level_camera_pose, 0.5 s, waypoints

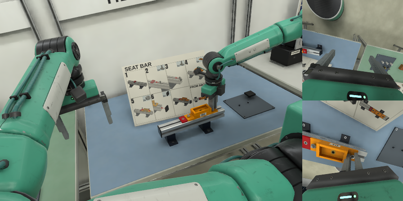R 188 559 762, -1 100 1, 71 0 70, 12. L -227 341 446, 0 100 0, -93 0 -36, 110. Base. Camera 1520, -8 54 84, 99 15 0
R547640441499600501571500570012 L443585362500600500407500464110 B500500500

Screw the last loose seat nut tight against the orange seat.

R547639441499600500593501464000
